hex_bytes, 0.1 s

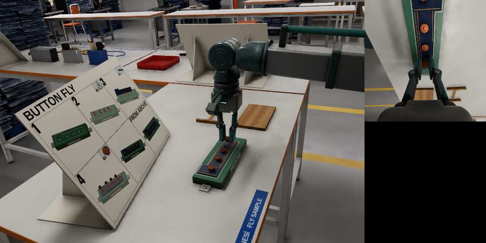R 93 408 727, 0 100 0, -90 0 44, 15. Base. Camera 468, -4 44 90, 100 8 0

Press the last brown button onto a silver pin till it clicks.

7F6801828800800800FFD800800800
